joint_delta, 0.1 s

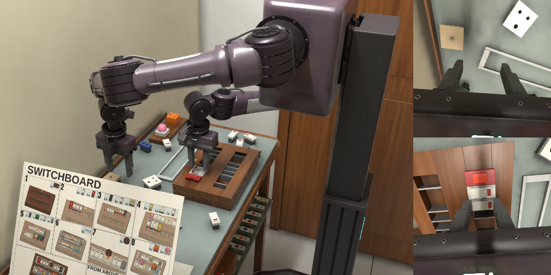R joints -3 3 -43 103 -1 -99 -47, 333 21 97, 0 0 -100, 100 1 0, 35. L joints 80 27 -108 74 -66 -3 45, 529 160 117, 0 0 -100, -100 5 0, 60. Torso joints 850. Base. Camera -171 1081 935, 35 -77 -53, -91 -40 -1

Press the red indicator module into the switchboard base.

R515488482485503496514481 B500500500
